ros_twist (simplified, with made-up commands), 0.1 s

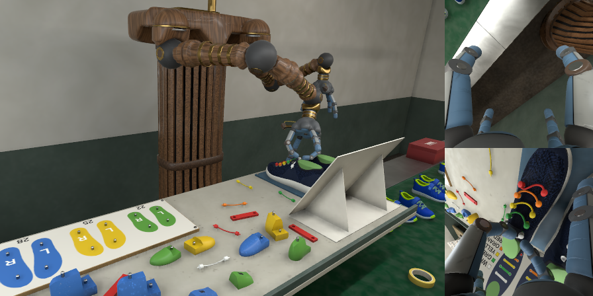R 556 107 119, 27 -47 -84, 56 79 -27, 17, tips 0 -20 164, 141 0 162, 1 16 163, -146 0 157. L 267 605 220, 0 0 -100, 0 -100 0, 195, tips 0 110 179, 110 0 179, 0 -110 179, -110 0 179. Base. Camera 1336 -947 557, -74 60 -31, 62 79 4

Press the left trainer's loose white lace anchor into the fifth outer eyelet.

right_twist: {linear: {x: -0.017, y: 0.037, z: 0.082}, angular: {x: -0.05, y: 0.09, z: 0.17}}
right_gripper: {position: 0.015}
right_thumb: {thumb_x: 0.000, thumb_y: 0.017, thumb_z: -0.004}
right_index: {index_x: -0.030, index_y: 0.000, index_z: 0.018}
right_middle: {middle_x: 0.000, middle_y: 0.000, middle_z: 0.000}
right_ring: {ring_x: 0.000, ring_y: 0.000, ring_z: 0.000}
left_twist: {linear: {x: 0.000, y: 0.000, z: 0.000}, angular: {x: 0.00, y: 0.00, z: 0.00}}
left_gripper: {position: 0.195}
left_thumb: {thumb_x: 0.000, thumb_y: 0.000, thumb_z: 0.000}
left_index: {index_x: 0.000, index_y: 0.000, index_z: 0.000}
left_middle: {middle_x: 0.000, middle_y: 0.000, middle_z: 0.000}
left_ring: {ring_x: 0.000, ring_y: 0.000, ring_z: 0.000}
cmd_vel: {linear: {x: 0.000, y: 0.000}, angular: {z: 0.00}}
